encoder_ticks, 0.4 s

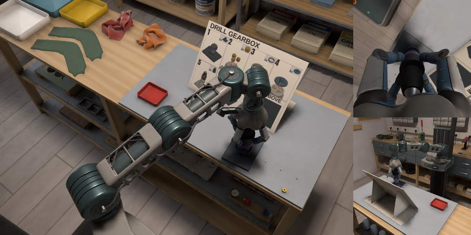R joints -62 82 66 24 36 90 -49, 620 -70 131, 0 0 -100, 99 -12 0, 57, tips 0 -38 157, 38 0 157, 0 37 157, -38 0 157. Torso joints 588. Camera 13 -276 1063, 46 39 -80, 59 -81 -6
1340,2978,2794,2323,2456,3073,1496,57,0,-38,157,38,0,157,0,37,157,-38,0,157,588

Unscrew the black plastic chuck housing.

1347,2969,2789,2334,2460,3069,1506,37,0,-13,147,0,0,139,0,1,139,-1,0,140,589
